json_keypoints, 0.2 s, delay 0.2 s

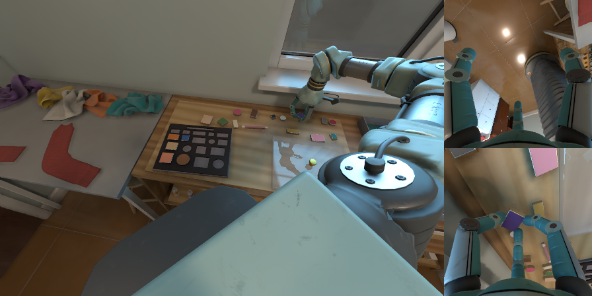R 353 -629 69, 0 0 -100, 2 100 0, 29, tips 0 -32 147, 15 10 147, -15 9 147. L 425 509 343, -1 0 -100, 70 -71 0, 142, tips 0 82 147, 71 -41 147, -71 -41 147. Base. Head -34 54. Camera 84 -41 599, 48 -32 -81, -56 -83 0
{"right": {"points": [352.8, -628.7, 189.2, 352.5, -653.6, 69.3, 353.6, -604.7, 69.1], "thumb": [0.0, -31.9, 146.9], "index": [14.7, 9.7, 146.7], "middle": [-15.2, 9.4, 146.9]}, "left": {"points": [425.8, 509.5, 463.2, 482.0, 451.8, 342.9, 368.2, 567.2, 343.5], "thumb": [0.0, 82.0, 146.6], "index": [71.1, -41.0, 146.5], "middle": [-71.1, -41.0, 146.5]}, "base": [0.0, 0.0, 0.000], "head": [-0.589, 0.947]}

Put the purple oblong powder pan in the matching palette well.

{"right": {"points": [387.1, -495.8, 209.7, 392.1, -512.9, 89.8, 382.7, -480.0, 89.6], "thumb": [0.0, -22.6, 144.1], "index": [13.1, 3.8, 145.2], "middle": [-13.1, 2.8, 145.0]}, "left": {"points": [426.1, 510.2, 462.8, 482.4, 452.2, 342.6, 368.6, 567.6, 343.0]}, "base": [-0.1, -0.1, 0.000]}
